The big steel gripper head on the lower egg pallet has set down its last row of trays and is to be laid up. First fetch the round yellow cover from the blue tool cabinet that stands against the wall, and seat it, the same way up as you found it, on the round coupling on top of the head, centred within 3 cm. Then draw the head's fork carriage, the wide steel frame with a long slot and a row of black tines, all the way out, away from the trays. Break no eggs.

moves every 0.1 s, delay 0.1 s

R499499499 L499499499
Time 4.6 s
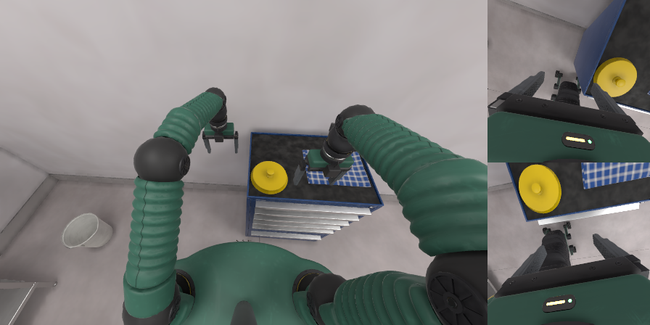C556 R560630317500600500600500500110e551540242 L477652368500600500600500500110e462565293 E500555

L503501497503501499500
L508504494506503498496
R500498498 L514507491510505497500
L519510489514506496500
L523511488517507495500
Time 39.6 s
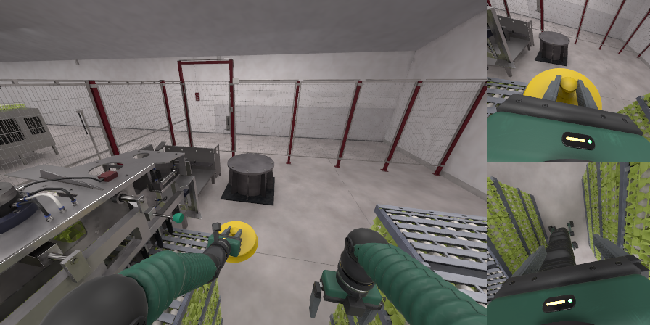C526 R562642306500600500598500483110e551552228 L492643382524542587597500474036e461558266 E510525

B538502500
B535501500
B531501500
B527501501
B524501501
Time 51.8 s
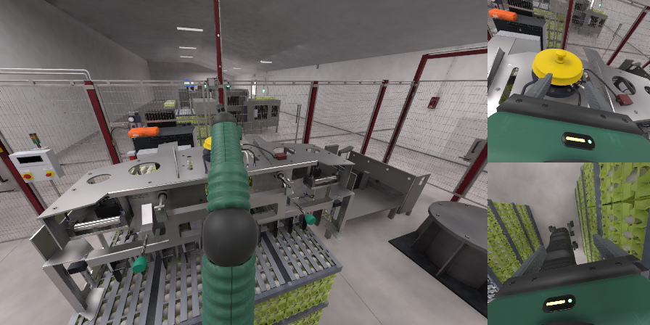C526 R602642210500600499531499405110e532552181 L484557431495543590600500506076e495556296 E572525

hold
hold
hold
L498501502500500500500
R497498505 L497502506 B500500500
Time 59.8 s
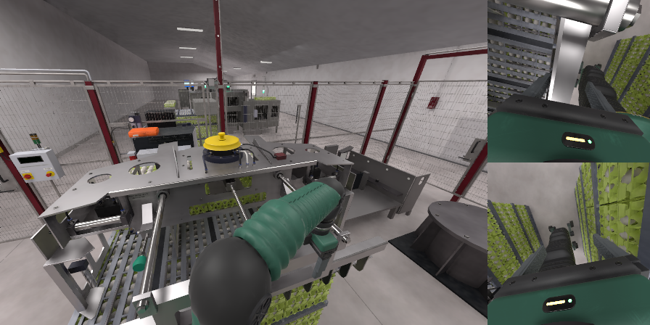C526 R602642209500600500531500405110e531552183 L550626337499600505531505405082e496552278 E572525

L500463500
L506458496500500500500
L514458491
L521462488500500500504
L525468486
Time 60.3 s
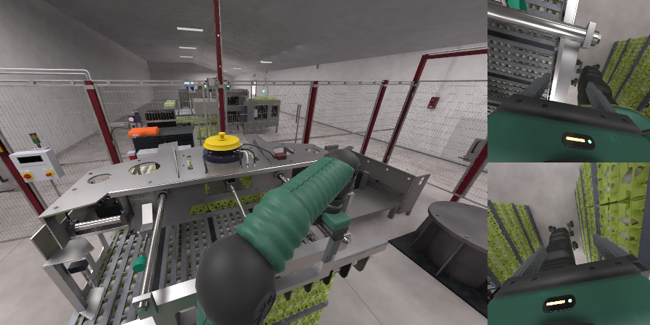C526 R602642209500600500531500405110e532552183 L554607336499600505531505405089e498552279 E572525

L524475486
L518482489
L511488493
hold
L499498497500500500504
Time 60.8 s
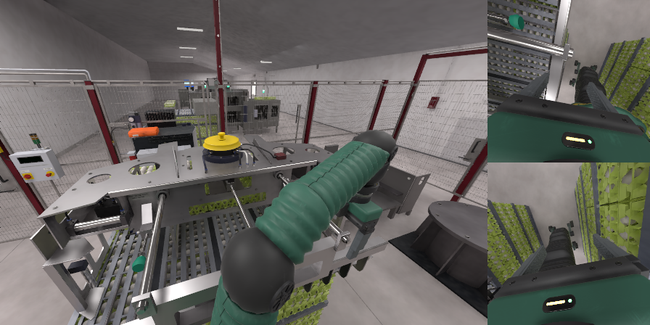C526 R602643209500600500531500405110e531552183 L564597331499600505531505405089e504553283 E572525

hold
L498498499500500500497
hold
hold
hold
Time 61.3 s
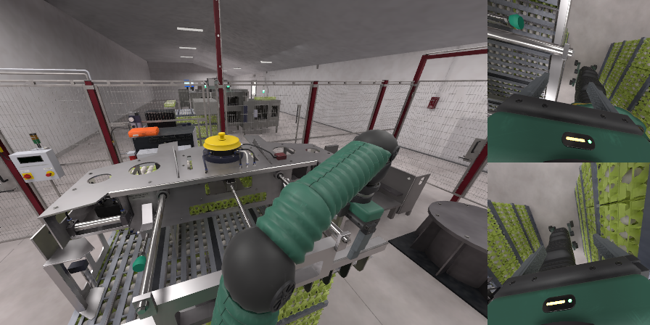C526 R602642209500600500531500405110e531552183 L564597331498600505531505405089e505554284 E572525

hold
hold
hold
hold
hold
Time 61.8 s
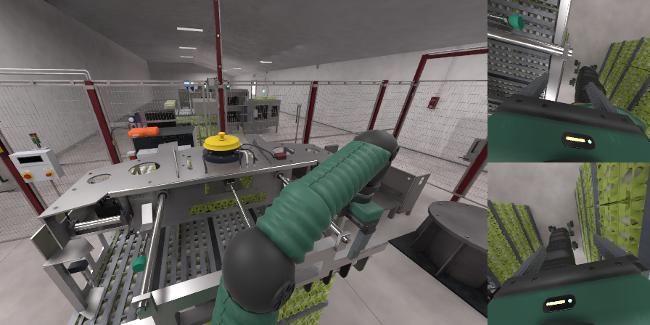C526 R602642209500600500531500405110e531552183 L564597331498600505531505405089e505554284 E572525

hold
hold
hold
hold
hold
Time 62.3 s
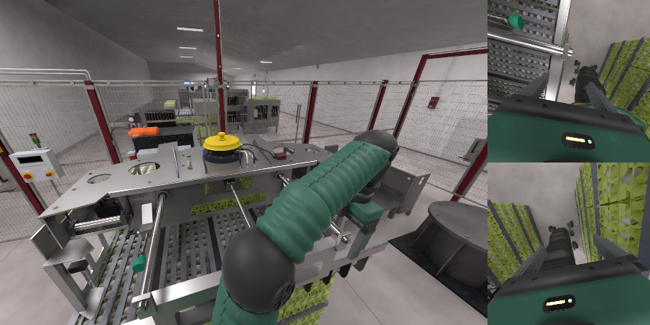C526 R602642209500600500531500405110e531552183 L564597331498600505531505405089e505554284 E572525

done
